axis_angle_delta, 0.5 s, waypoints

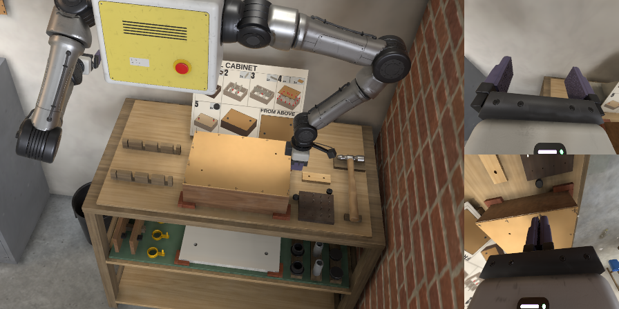R 35 -419 195, 0 0 -100, -100 0 0, 2. L 249 342 392, 97 5 -22, 3 -100 -8, 94. Base. Camera -1106 -267 1416, 69 4 -73, 11 -99 5

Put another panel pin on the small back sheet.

right position: 9.9 17.1 0.0; gripper: 0.0
left position: 0.0 0.0 0.0
base: 0.0 0.0 0.0
